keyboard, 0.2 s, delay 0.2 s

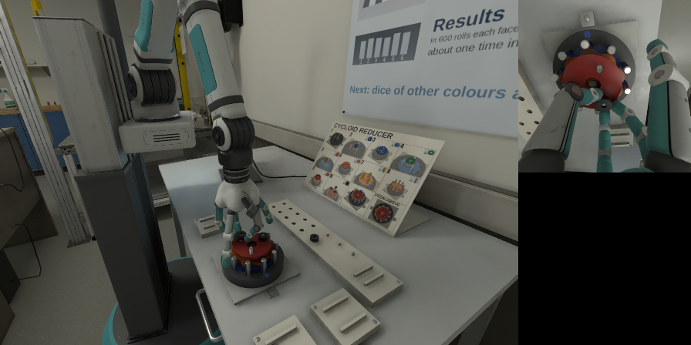R -55 351 479, 0 100 0, -84 0 54, 22, tips 0 -19 146, 92 -30 144, 11 15 146, -11 16 146, -89 -29 145. Base. Camera 436, -1 37 93, 100 3 0

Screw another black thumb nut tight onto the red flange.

> s1 q21 z8 thumb 0 -2 0 middle 1 1 0 ring -1 1 0
